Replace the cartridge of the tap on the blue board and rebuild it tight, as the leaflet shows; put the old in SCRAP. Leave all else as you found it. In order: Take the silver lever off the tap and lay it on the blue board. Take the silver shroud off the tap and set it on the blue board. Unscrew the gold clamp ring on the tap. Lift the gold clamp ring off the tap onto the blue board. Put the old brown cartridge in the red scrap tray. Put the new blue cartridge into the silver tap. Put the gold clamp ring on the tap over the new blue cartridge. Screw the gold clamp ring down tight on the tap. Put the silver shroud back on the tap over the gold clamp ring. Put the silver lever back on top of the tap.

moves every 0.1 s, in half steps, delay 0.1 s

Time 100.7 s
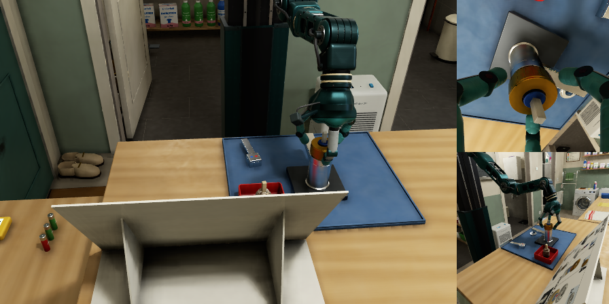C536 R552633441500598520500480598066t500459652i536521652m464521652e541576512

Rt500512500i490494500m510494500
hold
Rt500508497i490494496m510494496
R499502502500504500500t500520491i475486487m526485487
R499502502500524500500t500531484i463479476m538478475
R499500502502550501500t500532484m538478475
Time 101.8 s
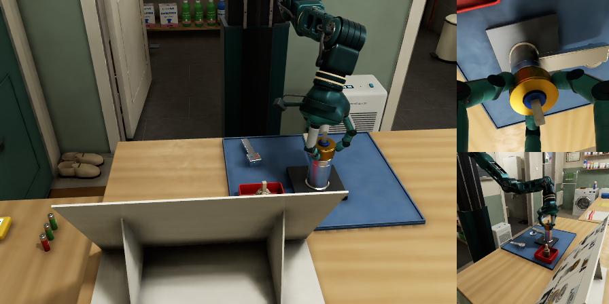C536 R552634441514598514566480572047t500468651i527516651m472516652e543574510

R501498503500616500500
R501498503500616500500
R501498503500616500500
R501498503501616498500
R502498501501616498500
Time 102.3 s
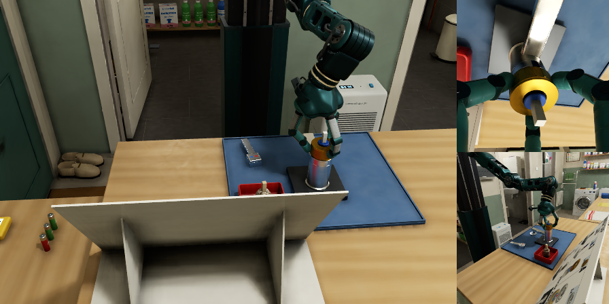C536 R552634441519598494595480475047t500469651i527516651m472516652e544567504

R502498501501616498500
R502500501500618500500
R503500499500618500500
R503500499499616497500
R502498496499616497500
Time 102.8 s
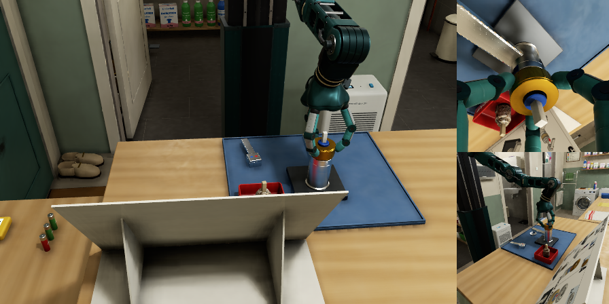C536 R552634441504598481523480405047t500469651i527516651m472516652e543559499

R502498496498618499500
R502498496498618499500
R500498496498618499500
R500500496498616499500
R497500496497616501500
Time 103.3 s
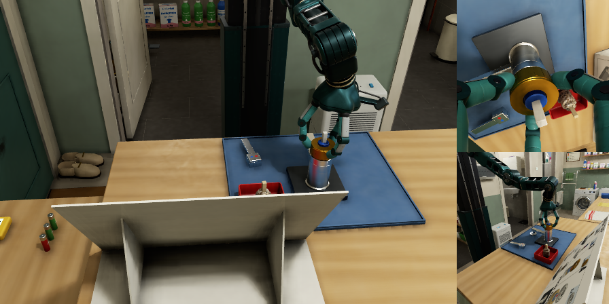C536 R552634441484598488427480435047t500469651i528516651m472516652e540564502

R497500496497618501500
R496500495497618501500
R495500497497618501500
R495500497497616501500
R496498498497612501500
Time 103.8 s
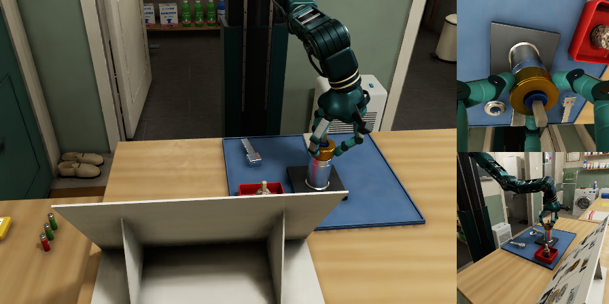C536 R552634441481598508408480534047t500469651i528516651m472516652e538572508

R496498500499604502500t500528487i464480477
R496498500499584502500
R497498501498562504500
R497498501498534504500
hold
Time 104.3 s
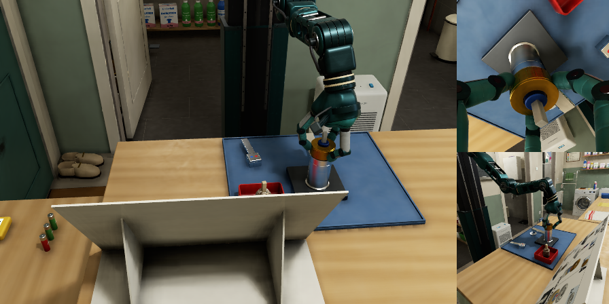C536 R552634440494598519465480591047t500469651i528516651m472516652e540576511

hold
Rt500522491i471484485m530483484
R499498502500498500500t500508497i489494496m511494496
Rt500499500i500500501m500500501
R498498504500496500500t500499500i501501500m499500500
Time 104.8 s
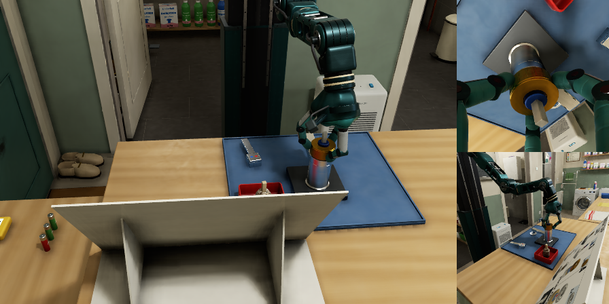C536 R552634440494598519469480593049t500468651i528516652m471517652e540576511

R499500502500474500500t500499500i501501500m499501500
R501500503500444500500t500499499i502501499m499501499
R501500503500416500500t500495500i505503500m495503500
R501500503500400500500t500493500i505503500m495503500
R502500501500390500500t500492501
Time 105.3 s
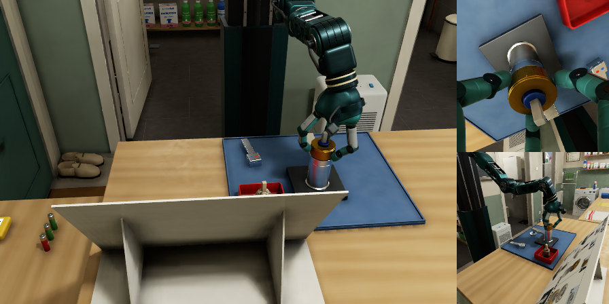C536 R552634441486598514430480569057t500463651i532518652m468519652e539575511

R502498501500386500500t500496501i503502500
R500498500500386500500t500499501
R500500500500386500500
R499500502500386500500
R499500502500384500500
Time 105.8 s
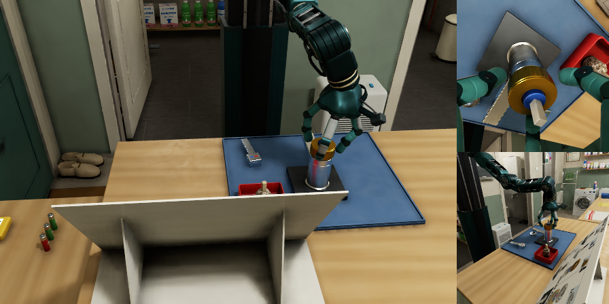C536 R552634441480598494406479473066t500458652i536521652m465520652e539569505

R499500502501384498500
R499498502503386499500
R499498502502386501500
R499500502500386500500
R499500502500384500500
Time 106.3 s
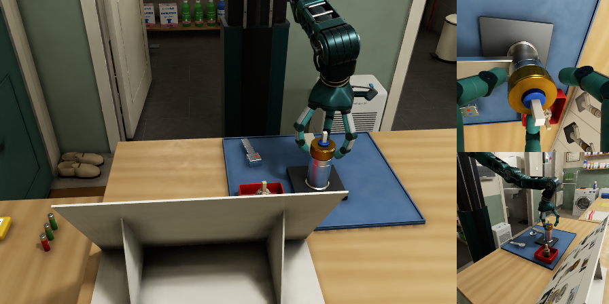C536 R552634441496598480479480404066t500459652i536521652m465520652e541560500

R497500501500386500500
R498500499500386500500
R498500499499384502500
R499498497499384502500
R498500499499386502500
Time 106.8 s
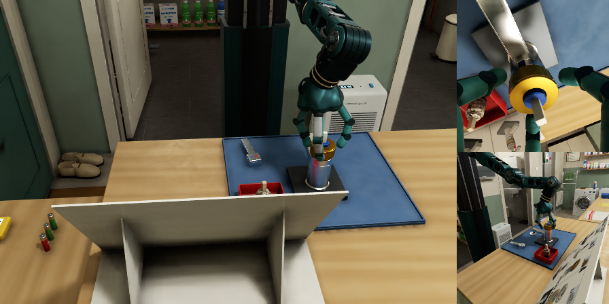C536 R552634441516598486574479436066t500459652i536521652m465520652e543561501

R499500497500386500500
R501500498500384500500
R501500498499384502500
R503502499499386502500
R503500499500386500500
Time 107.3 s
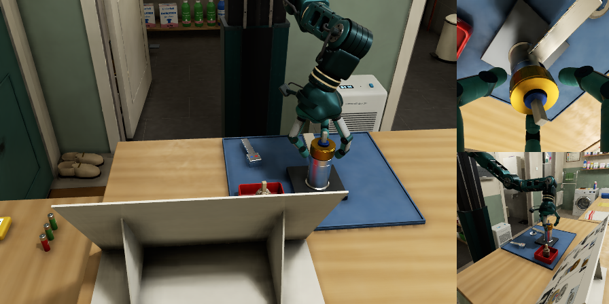C536 R552634441519598507592480534066t500459652i536521652m465520652e544570507

R503500499500386500500
R500502500498390499500
R501500498498398499500
R501500498498416499500
R500500500500436500500
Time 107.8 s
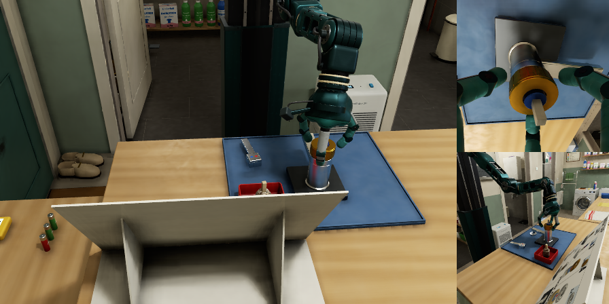C536 R552634440505598520521480596066t500459652i536521652m465520652e542575511

R500500500500464500500
hold
hold
R499500502
Rt500503500i499499501m502499500
R499500502t500508500i494496500m507496500
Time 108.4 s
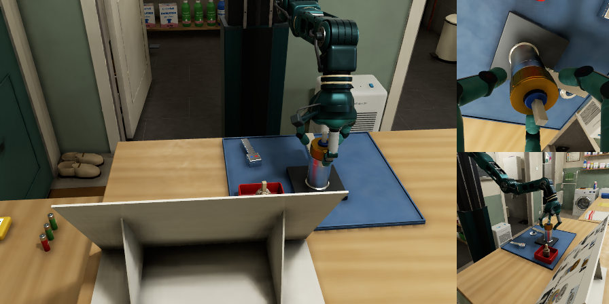C536 R552634441500598520500480598066t500459652i536521652m465520652e541576511

R501500503t500512500i490494500m510494500
Rt500512500i490494500m510494500
Rt500502499i497498499m503498499
Rt500514494i484491493m517490492
R499502502500504500500t500526488i470482483m531482482
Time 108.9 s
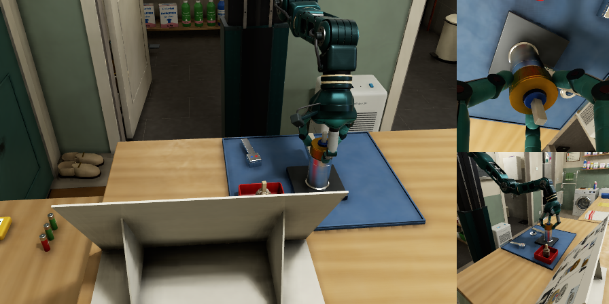C536 R552634441500598520500480598050t500466653i529517652m472516653e541576512

R500500500500524500500t500533484i463479476m537478475
R499498502500550500500t500531485i464479477m536479476
R497498501500576500500
R496498503502596501500
R496498503502610501500
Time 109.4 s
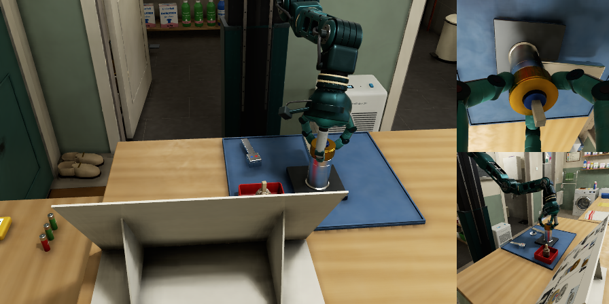C536 R552634441509598518541480589046t500469651i527516651m473515651e542576511

R498498504500614500500
R497498505500616500500
R499498506503616499500
R500498504503616499500
R500498504500616500500
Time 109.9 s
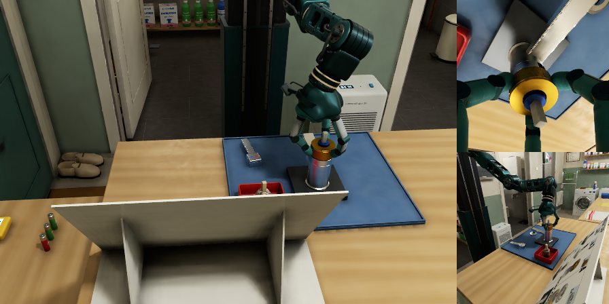C536 R552634441520598501598480507046t500469651i527516651m473515651e544570507

R502498505500618500500
R503498504501616498500
R501498503501616498500
R501498503501616498500
R502498501500618500500
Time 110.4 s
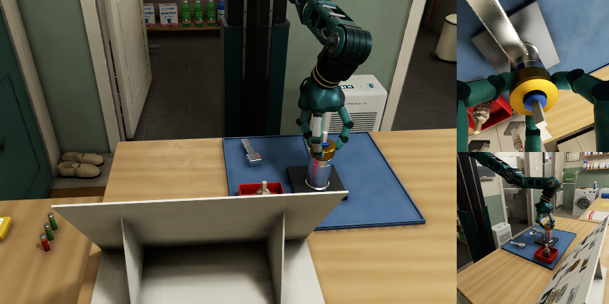C536 R552634441510598483552480417046t500469651i527516651m473516651e544561501

R502498501500616500500
R503498499498616499500
R503498499498616499500
R501498498498618499500
R501498498498618499500
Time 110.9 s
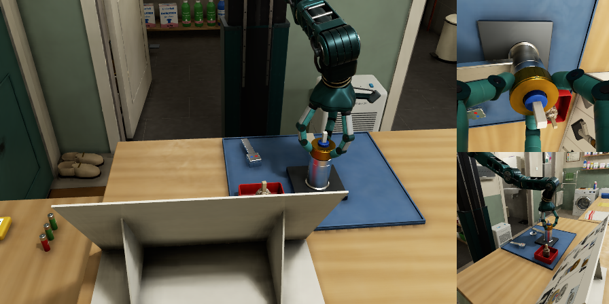C536 R552634441489598483451480415046t500469651i527516651m473516651e541561500

R500498496498616499500
R500498496498616499500
R497498496497618501500
R497498496497618501500
R497498496499616502500
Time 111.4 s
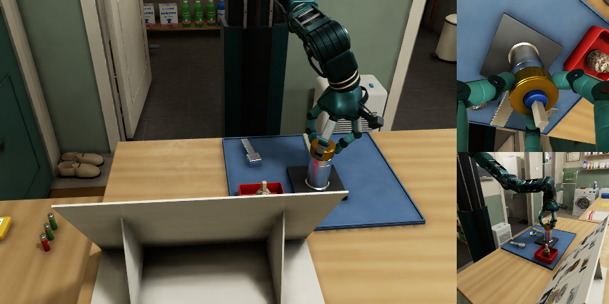C536 R552634441480598501402480504046t500469651i527516651m473515651e538570506

R496498498499616502500
R496498498499612502500
R496498500499602502500
R496498500499582502500
R497498501499562502500
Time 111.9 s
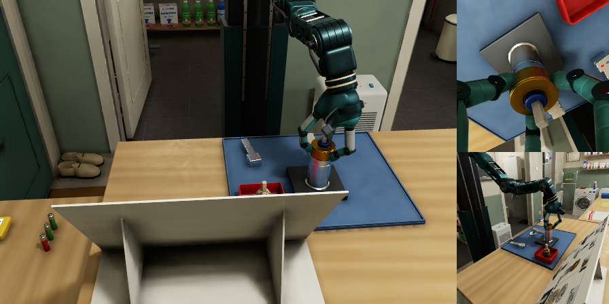C536 R552634441490598518450480584046t500469651i527516651m473516651e539575511

R497498501499534502500
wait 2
Rt500522491i471484485m529483484
Rt500508497i489494496m511494496
Rt500499500i500500501m500500501
R497498501500500500500t500499500i501500500m499500500
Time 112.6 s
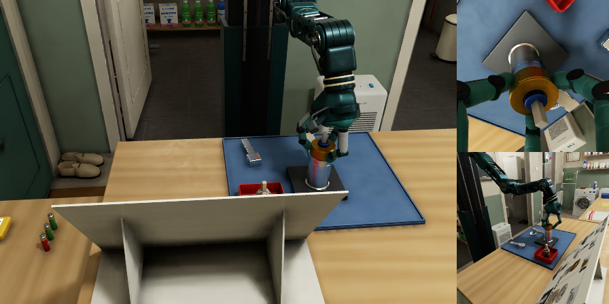C536 R552634441494598519468480593047t500469651i528516651m473516651e540576512

R499500502500480500500t500498500i501501500m499501500
R501500503502454501500t500498500i502501499m499501499
R501500503502430501500t500495500i505503500m495503500
R501500503500414500500t500493500i506503500m493504500
R503500504500410500500t500492501i505503501
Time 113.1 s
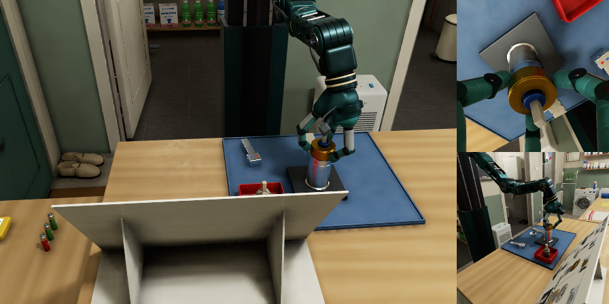C536 R552634441487598516442479578055t500464651i531518651m469518652e539575511

R501500503501414498500t500496501m497502501
R501500503501428498500t500500501
R500500500499444497500
R500500500500470500500t500501500m501500500
R500498500500490500500
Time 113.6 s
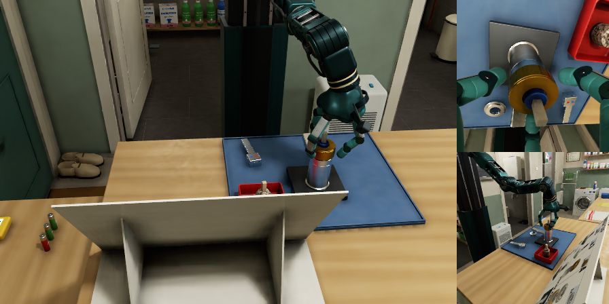C536 R552634441481598504404480521066t500459652i535520652m464521653e538573508

hold
hold
R500500500t500503500i498499500m503498500
R501500498t500508500i493496500m508496500
Rt500512500i490494500m511494500
R501500498t500512500i490494500m511494500
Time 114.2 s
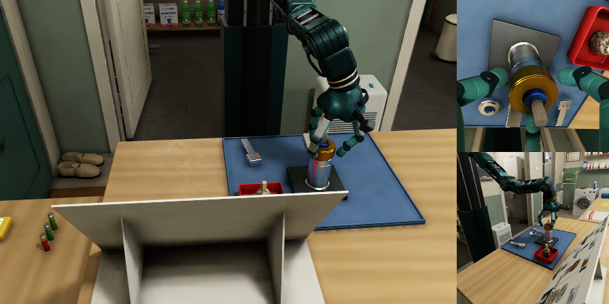C536 R552634441480598503403480517061t500462652i534519652m466519653e538572508

Rt500503499i496497499m505497498
R500500500500504500500t500515494i482489492m519489491
R500502500500520500500t500526487i467481480m533481480
R500500500500536500500t500532483i462478474m538478474
R501498498500544500500t500531484i463478475
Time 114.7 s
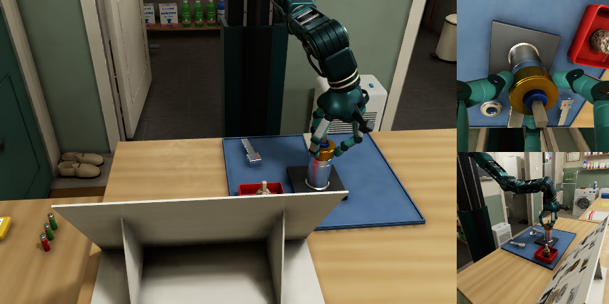C536 R552634441481598505405480523047t500468652i528516652m473516652e538572508

R501498498500542500500t500530485m537479475
R501498498499528502500i463479476
hold
hold
hold
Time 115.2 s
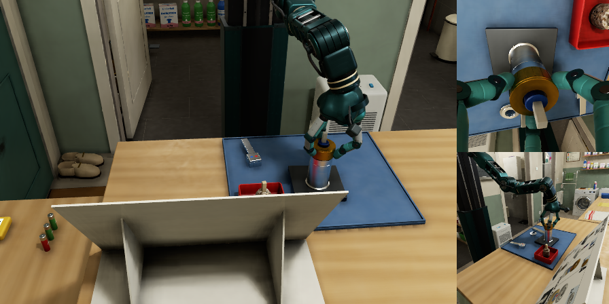C536 R552634441482598510414480546046t500469651i527516652m473516652e539573509

R500498500500504500500
Rt500516494i480488491m521488491
R500498500500502500500t500501500i499500500m501500500
Rt500499500i501500500m499500500
Rt500499500i501501500m499501500
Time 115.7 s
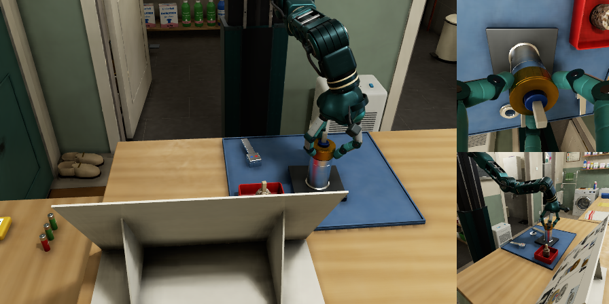C536 R552634441483598510413481545049t500468652i528516652m472516652e538574509

R500490500t500499500i501501500m499501500
R500472500t500498500i502501500m499501500
R498458504500502500500t500492500i506504500m493504500
R500454509498506499500
R503462529497514496500t500495500
